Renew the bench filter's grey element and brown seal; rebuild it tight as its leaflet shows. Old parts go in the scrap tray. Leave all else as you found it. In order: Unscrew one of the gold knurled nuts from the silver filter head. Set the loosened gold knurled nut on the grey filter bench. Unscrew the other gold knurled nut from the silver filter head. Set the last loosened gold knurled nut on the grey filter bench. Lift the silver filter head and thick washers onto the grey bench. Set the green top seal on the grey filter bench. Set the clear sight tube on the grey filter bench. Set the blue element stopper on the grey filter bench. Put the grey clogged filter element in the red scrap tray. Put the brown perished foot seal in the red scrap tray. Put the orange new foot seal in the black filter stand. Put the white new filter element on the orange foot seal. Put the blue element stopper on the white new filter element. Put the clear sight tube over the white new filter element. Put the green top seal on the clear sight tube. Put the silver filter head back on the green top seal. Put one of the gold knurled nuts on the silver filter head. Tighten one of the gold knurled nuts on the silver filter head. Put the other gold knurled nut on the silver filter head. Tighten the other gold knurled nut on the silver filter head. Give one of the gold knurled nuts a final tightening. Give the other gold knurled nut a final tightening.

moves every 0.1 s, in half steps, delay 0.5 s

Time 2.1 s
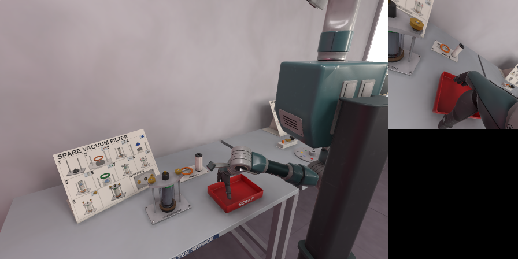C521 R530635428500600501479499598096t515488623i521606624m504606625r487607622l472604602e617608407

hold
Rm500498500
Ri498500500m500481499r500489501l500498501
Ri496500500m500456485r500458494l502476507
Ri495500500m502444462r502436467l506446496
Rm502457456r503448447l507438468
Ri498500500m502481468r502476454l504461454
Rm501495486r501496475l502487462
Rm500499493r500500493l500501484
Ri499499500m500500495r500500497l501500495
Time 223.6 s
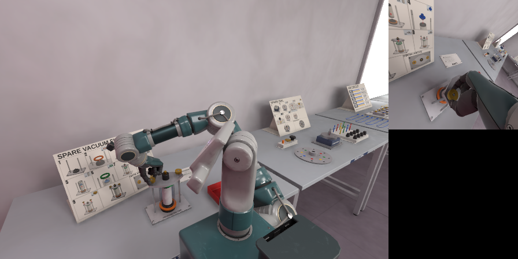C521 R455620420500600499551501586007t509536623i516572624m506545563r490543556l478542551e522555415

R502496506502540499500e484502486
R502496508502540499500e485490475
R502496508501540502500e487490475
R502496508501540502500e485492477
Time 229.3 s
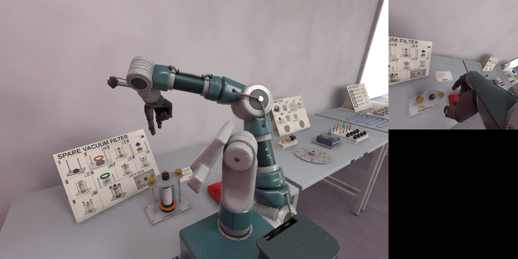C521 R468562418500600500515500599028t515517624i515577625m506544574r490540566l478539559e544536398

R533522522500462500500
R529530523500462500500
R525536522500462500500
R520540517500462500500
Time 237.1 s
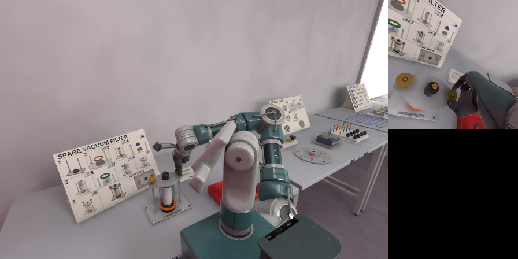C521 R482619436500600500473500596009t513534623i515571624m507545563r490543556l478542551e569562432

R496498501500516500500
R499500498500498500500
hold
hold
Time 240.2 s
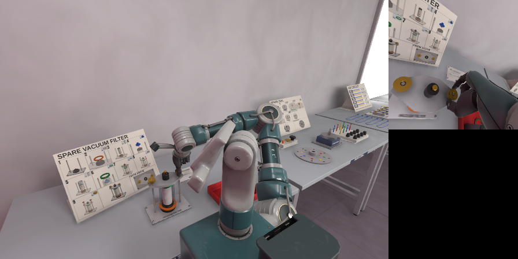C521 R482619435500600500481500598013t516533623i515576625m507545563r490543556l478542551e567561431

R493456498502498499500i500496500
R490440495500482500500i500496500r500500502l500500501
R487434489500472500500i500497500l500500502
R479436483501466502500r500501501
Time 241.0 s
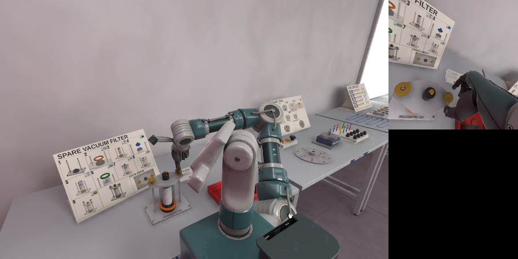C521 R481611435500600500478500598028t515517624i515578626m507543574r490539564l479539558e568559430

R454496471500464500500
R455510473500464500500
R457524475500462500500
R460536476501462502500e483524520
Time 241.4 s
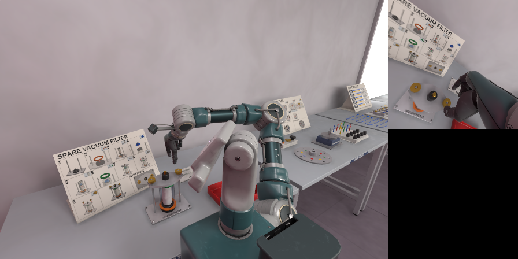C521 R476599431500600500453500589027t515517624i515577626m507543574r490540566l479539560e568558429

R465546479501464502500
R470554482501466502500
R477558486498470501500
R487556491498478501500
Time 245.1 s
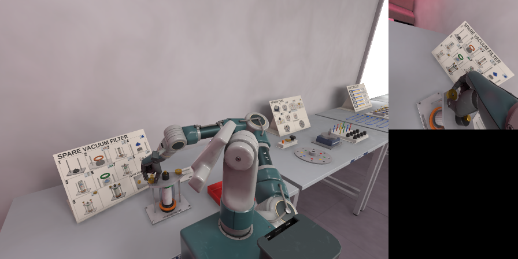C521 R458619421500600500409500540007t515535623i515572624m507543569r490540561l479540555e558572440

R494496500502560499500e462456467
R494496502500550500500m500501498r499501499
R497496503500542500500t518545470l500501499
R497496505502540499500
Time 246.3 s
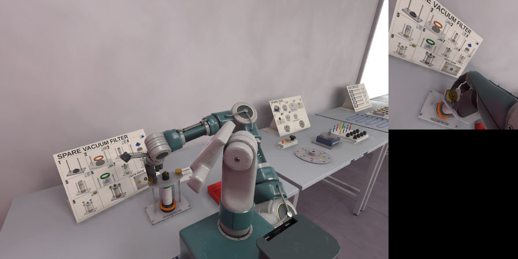C521 R457620421500600500463500593005t503537621i518569623m507545562r490542556l478542551e543559429

R485496477498520501500
R486496479498528501500t511522484i509460474m500499501
R486498479500534500500i509459473
R486498479501536502500
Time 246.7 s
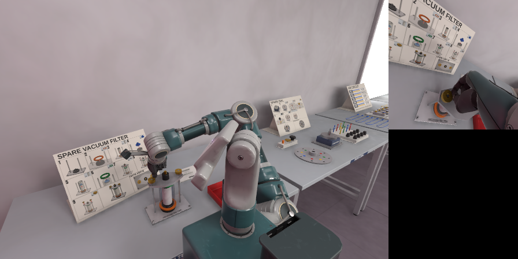C521 R459619424500600501475499597000t511556614i516558621m507545562r490543556l478542551e541558427

R486498479501536502500e469492478
R484498482498534501500i509458472e469494478
R484498482498534501500
R486498481501534502500
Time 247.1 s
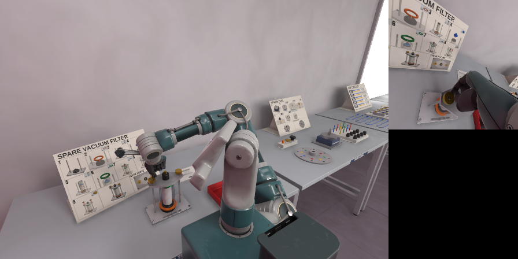C521 R458619423501600500493500600000t509559613i516559622m507547562r490543556l478542551e536556424

R484498482501536502500t511519486
R484496482498536501500
R484496482498536501500
R487500483500536500500
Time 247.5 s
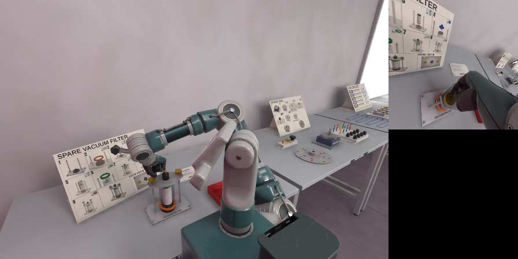C521 R457619423501600500521499598000t510561612i517559622m506547562r490543556l478542551e529555420

R489500482498536501500e473516499
R489500484498536501500e474526510
R489502484498536501500e475532513
R491502484498536501500e477526507
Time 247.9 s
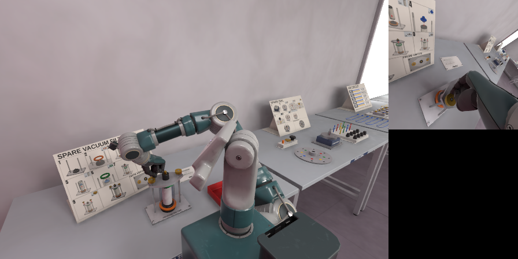C521 R457619423500600501547499588000t510561612i517560623m506547562r490543556l478542551e523555417

R491502484498536501500i508457471e477512494
R491502484500536500500e478500481
R491502484500536500500e479496477
R491502484498538501500e481496476
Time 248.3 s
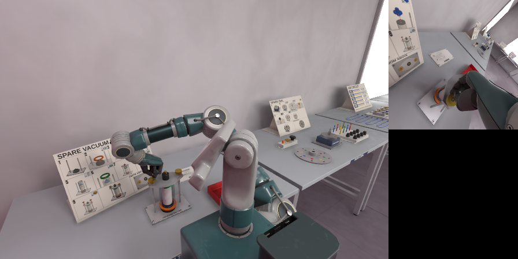C521 R456619423501600501569499572000t511561612i517559623m506547562r490543556l478542551e518558416

R491502484498538501500e480496474
R491502484499538502500e480496474
R491502484499536502500e483498476
R491502482498534501500t504478512i497510503m500497512r500497510l501497509e481500478
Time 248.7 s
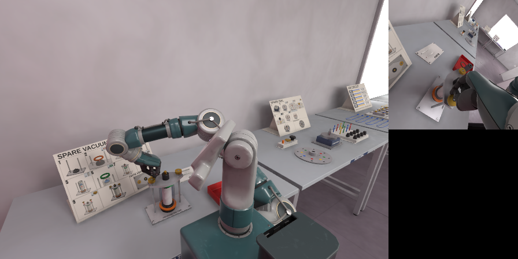C521 R456619423501600501586499551000t511561612i518559623m507547562r490543556l478542551e514561415

R491502482498522501500t504481512e486502487
Rr500498509
hold
R490508495t498486506i501487497
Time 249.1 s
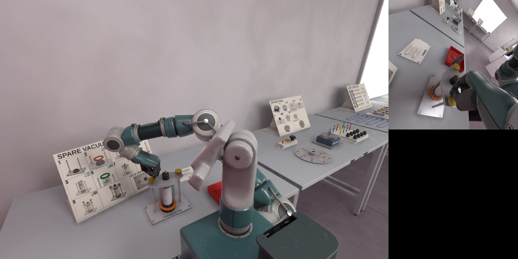C521 R456619424501600501597499525000t511561612i518558622m507547562r490543556l478542551e510559410

R493506496t498495503i503476493m500500499r500500499l500501499
R497496497t497485506i501484496m500499500e502494493
R500482500499500502500t496467510i500499499m500500501l501500500e506484484
R499474498t496457509i499510500r500500501l500500501e504480476
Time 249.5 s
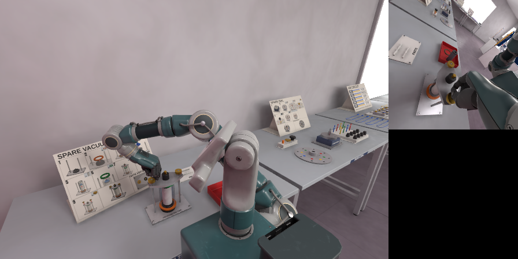C521 R456618422501600501599499512000t519562615i516570626m507544573r490540566l479539559e508558407

R499474496t498461505i500514500e499482473
R501482498t499479501i499512501e499490482
Rt500492500i500504500
hold
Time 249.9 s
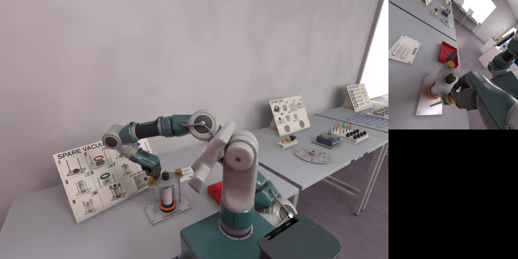C521 R456617422501600501599499512000t518558616i515567625m507543573r490540565l478540559e508558406

hold
hold
hold
R503500497
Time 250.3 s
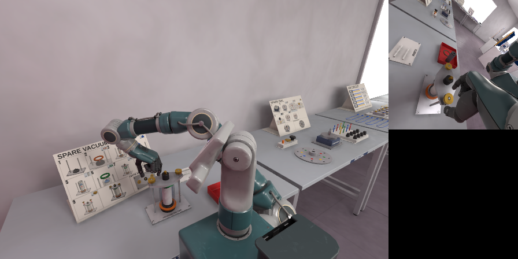C521 R456613422500600500599500512031t515516624i515579625m507544574r490540566l478539560e509554401

R504502499
hold
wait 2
R501488498500494500500t500504500i500497500
R501476498500486500500t501513498i501488498m500500498r500500498l501500498e502490485
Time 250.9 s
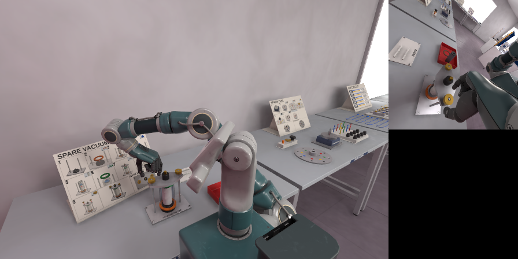C521 R456613422500600500599500512031t515515624i515578625m507544574r490540566l478539560e509554401

R501466498500478500500t500505500i500496500m499500500r500500499l501500500e507484479
R501462496500472500500t500498500i500502500m500500501r500499500
R501462496500466500500i499506501r500500501
R501464498500464500500e521484500
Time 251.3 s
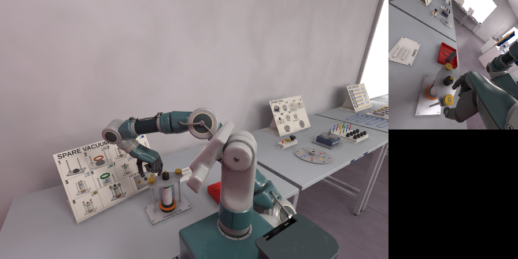C521 R456613423500600500599500513031t515515624i515578625m507544574r490540566l478539560e509554402

R503464495502462499500e523488508
R503466495502462499500e525490514
R503468495500462500500e525492516
R501470496500462500500e526494519
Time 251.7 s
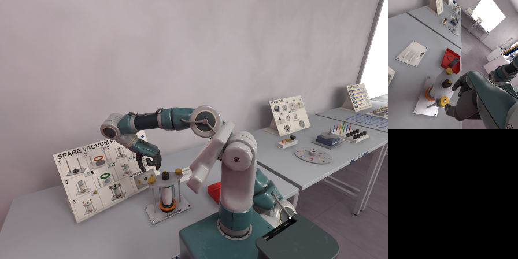C521 R456606422500600500596500530024t515520624i515574625m506544574r490540566l479539559e511551398

R501470496500462500500e525498522
R501470496500462500500e526500524
R501472496500462500500e526502526
R500474494501464502500
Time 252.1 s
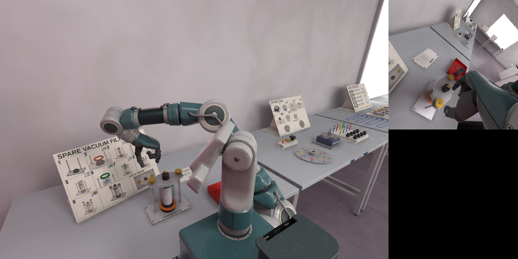C521 R457599422501600500584499555028t515517624i515576625m507544575r490540566l479539560e516548399

R500474494501464502500e530482496
R502472493500462500500e533472478
R502472493500462500500e533478484
R501474496500464500500
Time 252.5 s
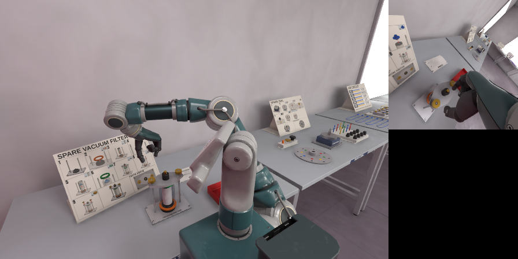C521 R457592421501600500565500576028t515517624i515576625m507544575r490540566l479539560e522547403

R499478498500468500500
R499484498500474500500
R501494496501478502500
R501504496501480502500
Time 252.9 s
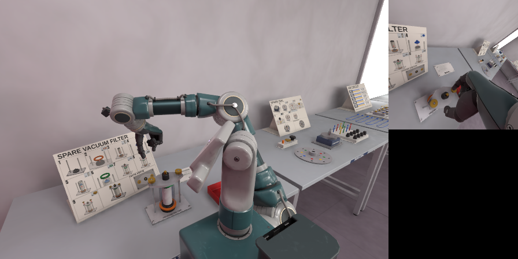C521 R457587421500600500541500591028t515517624i515576625m507544575r490540566l479539560e528544403

R501514496500476500500
R499520498500470500500
R499524498500466500500
R501524498500464500500
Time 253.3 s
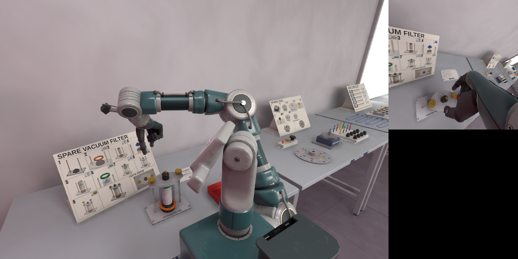C521 R457583421501600500520500598028t515517624i515576625m507544575r490540566l479539560e534542404

R501526498500462500500
R501526498500462500500
R501526498501462502500
R499526496501462502500
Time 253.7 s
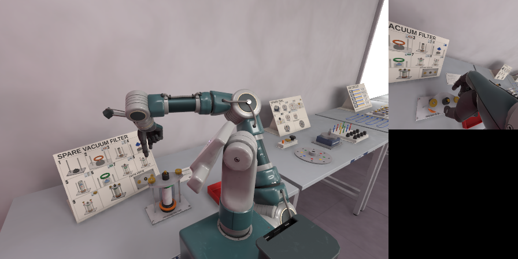C521 R457586421500600500501500600028t515517624i515576625m507544575r490540566l479539560e538543408

R501526496500462500500
R501528496500462500500
R499528496500462500500
R499530498500462500500
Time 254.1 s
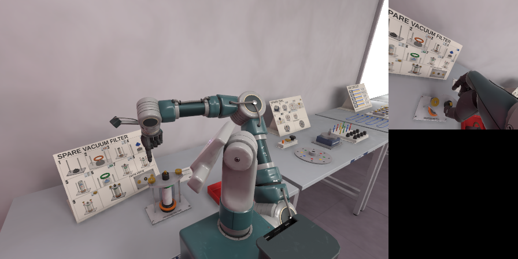C521 R457592421500600500473500596028t515517624i515576625m507544575r490540566l479539560e544546415

R499530498500462500500
R501532498498464501500e523532531
R501534496498464501500e523532529
R501536496500462500500
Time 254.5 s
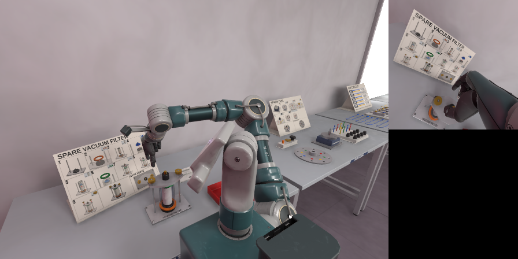C521 R457598421500600500447500585028t515517624i515576625m507544575r490540566l479539560e550551423

R499538496501464502500
R499538498501468502500
R499538498500474500500
R499536496500482500500
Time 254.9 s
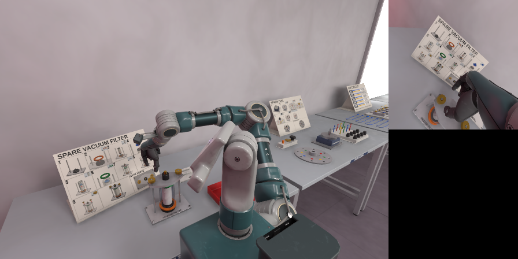C521 R458604421500600500426500567028t515517624i515576625m507544575r490540566l479539560e555558430

R499530496500490500500
R501522496
R501512498
R499506498
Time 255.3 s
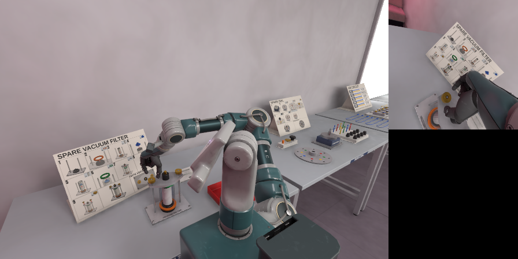C521 R458613421500600500411500546028t515517624i515576625m507544575r490540566l479539560e558566436

hold
R499500496
hold
hold
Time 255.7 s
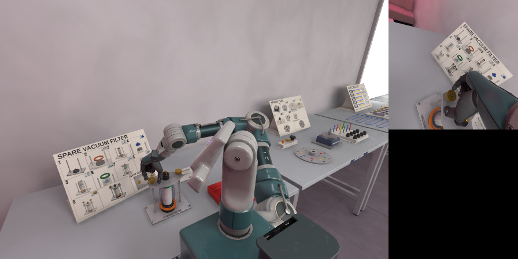C521 R458618421500600500409500541028t515517624i515576625m507544575r490540566l479539560e559571439

hold
hold
hold
R497498497
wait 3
R498500499t500504500i500497500
R496500501t500506500i500495500
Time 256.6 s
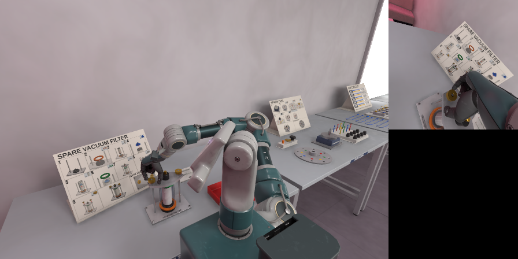C521 R458619421500600500409500541028t515517624i515576625m507544575r490540566l479539560e559571439

Ri500495500
Rt500504500i500495500
Rt500504500i500495500
Ri500495500
Rt500504500i500500499
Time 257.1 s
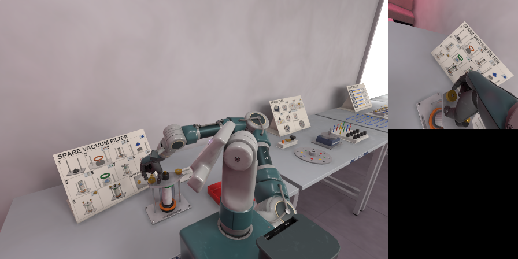C521 R457619421500600500409500541027t515518624i515576625m507544575r490540566l479539560e558571439

R501500498t500504500i500501500
Rt500504500
Rt500504500
Rt500504500
